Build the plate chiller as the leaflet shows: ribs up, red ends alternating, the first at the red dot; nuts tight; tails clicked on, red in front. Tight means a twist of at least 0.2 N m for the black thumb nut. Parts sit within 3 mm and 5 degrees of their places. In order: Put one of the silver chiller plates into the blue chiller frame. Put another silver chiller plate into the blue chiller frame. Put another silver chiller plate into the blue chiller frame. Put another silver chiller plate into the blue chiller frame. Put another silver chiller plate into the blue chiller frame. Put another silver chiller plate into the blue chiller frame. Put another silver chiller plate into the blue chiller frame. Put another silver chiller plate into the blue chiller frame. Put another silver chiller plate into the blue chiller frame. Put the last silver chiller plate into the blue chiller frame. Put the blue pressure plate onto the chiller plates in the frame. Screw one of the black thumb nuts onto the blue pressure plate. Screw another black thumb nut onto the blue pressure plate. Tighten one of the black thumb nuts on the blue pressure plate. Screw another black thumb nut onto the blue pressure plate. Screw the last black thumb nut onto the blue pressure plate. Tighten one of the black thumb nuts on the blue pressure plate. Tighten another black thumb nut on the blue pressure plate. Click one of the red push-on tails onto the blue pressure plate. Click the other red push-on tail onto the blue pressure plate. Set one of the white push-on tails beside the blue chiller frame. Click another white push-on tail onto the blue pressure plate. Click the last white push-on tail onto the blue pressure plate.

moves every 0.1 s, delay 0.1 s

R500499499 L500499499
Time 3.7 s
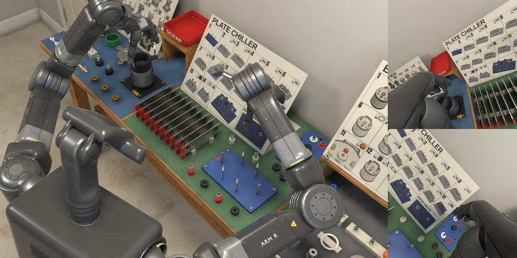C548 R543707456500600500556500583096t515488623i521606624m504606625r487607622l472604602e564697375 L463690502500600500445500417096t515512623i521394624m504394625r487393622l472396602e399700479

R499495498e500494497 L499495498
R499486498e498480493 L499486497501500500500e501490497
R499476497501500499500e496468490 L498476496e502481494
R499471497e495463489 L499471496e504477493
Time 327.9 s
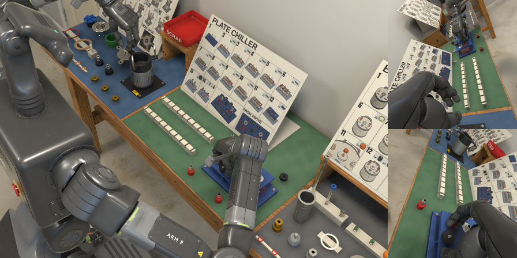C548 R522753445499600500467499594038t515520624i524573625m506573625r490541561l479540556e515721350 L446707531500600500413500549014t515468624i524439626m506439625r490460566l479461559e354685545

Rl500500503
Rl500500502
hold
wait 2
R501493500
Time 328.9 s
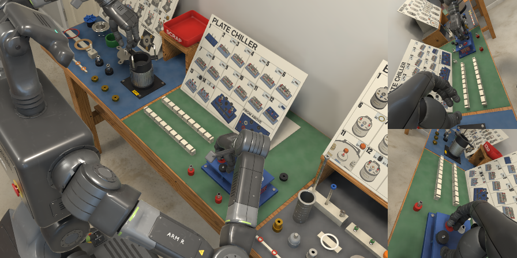C548 R526747445499600500470499596037t515521624i524573625m506573626r490540566l478539559e517719352 L446707531500600500413500549014t515468624i524439626m506439625r490460566l479461559e354685545

R550489503500516499500
R550493502500516499500
R550497501500516499500
R548505501500515499500
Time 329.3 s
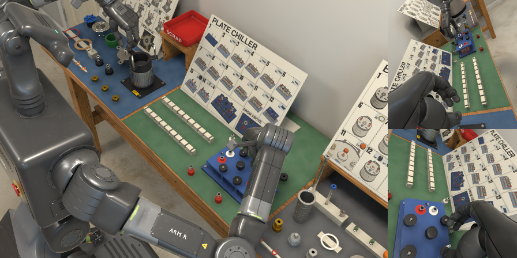C548 R547743446499600500492499600037t515521624i524573625m506573626r490540566l478539559e520717357 L446707531500600500413500549014t515468624i524439626m506439625r490460566l479461559e354685545

R545516501499514499500
R539524502499513499500
R531528501500511499500
R521525500500507499500
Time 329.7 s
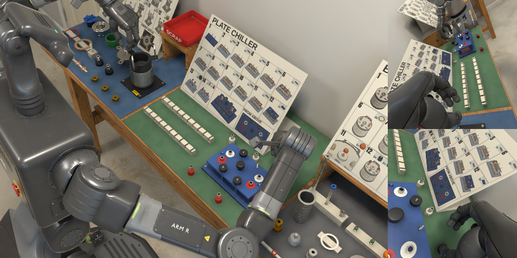C548 R565750447499600500512501599037t515521624i524573625m506573626r490540566l478539559e521718362 L446707531500600500413500549014t515468624i524439626m506439625r490460566l479461559e354685545

R511519500500504499500
R505511500
R501506499
R500503499
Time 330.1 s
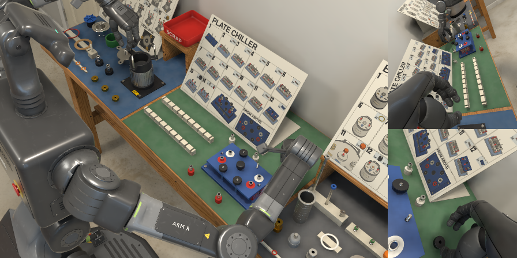C548 R569757447499600500517500599037t515521624i524573625m506573626r490540566l478539559e520720364 L446707531500600500413500549014t515468624i524439626m506439625r490460566l479461559e354685545

hold
hold
hold
R499507499
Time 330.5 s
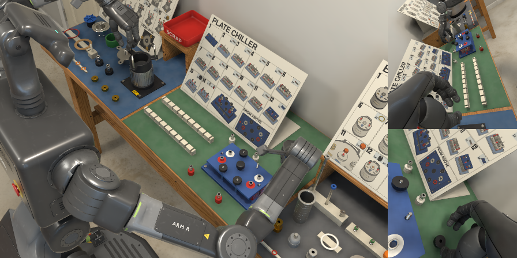C548 R569758447500600500517500599037t515521624i524573625m506573626r490540566l478539559e520720364 L446707531500600500413500549014t515468624i524439626m506439625r490460566l479461559e354685545

R500515498
R500518498
R500515499
R499512498
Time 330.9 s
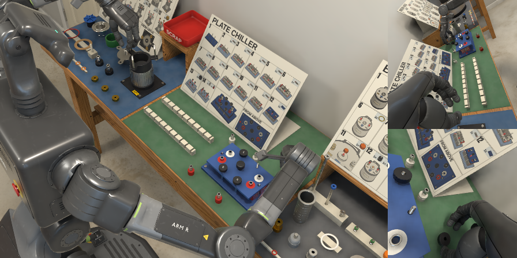C548 R570765447499600500517500599037t515521624i524573625m506573626r490540566l478539559e519723364 L446707531500600500413500549014t515468624i524439626m506439625r490460566l479461559e354685545

R499509498
R500505499501500499500
R500503499
hold
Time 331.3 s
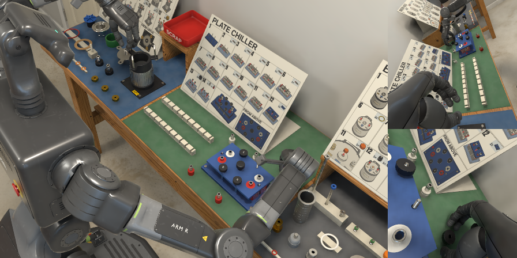C548 R570768446500600500517500599037t515521624i524573625m506573626r490540566l478539559e518724364 L446707531500600500413500549014t515468624i524439626m506439625r490460566l479461559e354685545

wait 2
Rt500504501i500495500m500495500
hold
Rt500504500i500495500m500494500
Rt500505500i500495500m500494500
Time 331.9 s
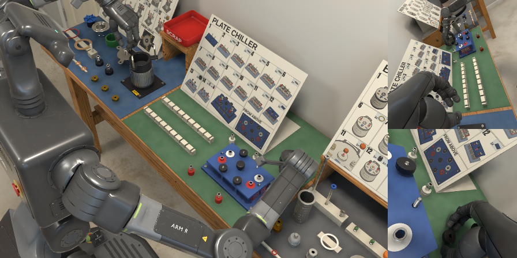C548 R570768446500600500517500599030t515524625i524569625m506569626r490540566l478539559e518724364 L446707531500600500413500549014t515468624i524439626m506439625r490460566l479461559e354685545

Rt500505500i500495500m500494500
Ri500495500m500494500
Rt500505500i500495500m500494500
Rt500503499i500498499m500498499
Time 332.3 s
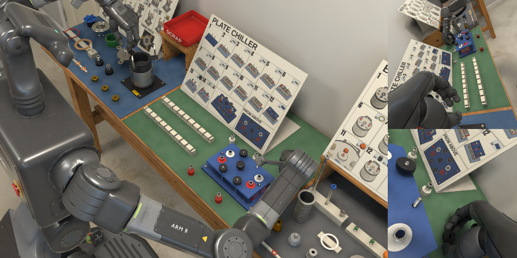C548 R570768446500600500517500599021t515528625i524564626m506563626r490540566l478539559e518724364 L446707531500600500413500549014t515468624i524439626m506439625r490460566l479461559e354685545

Rt500510497i499496499m500496498r500500498l500500499
Rt501517495i498494498m500494497r500500497l501500497
Rt501518494i498492497m500492496
Rt501518495i499490497m499491496r500500497
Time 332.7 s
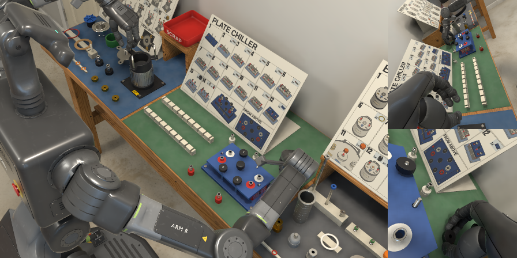C548 R570768446500600500517500599018t515530624i524563626m506562626r490540564l479539557e518724364 L446707531500600500413500549014t515468624i524439626m506439625r490460566l479461559e354685545

Rt501517495r500500497l500500498
Rl500500498
Rr500500497l500501498
hold
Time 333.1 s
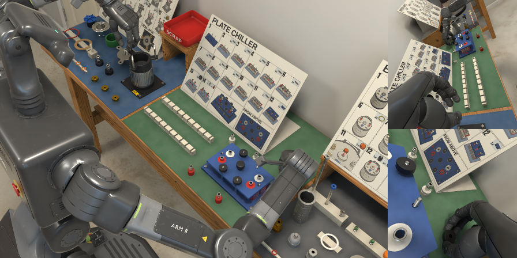C548 R570768446500600500517500599016t516531624i524561625m505562625r490540561l479540555e518724364 L446707531500600500413500549014t515468624i524439626m506439625r490460566l479461559e354685545

R499492500500499500500i498494498r500501497l500501498
R497479500500498500500
R494466500500493500500
R488458499500487500500i499496499m501491496r499501498l500501498e508482499
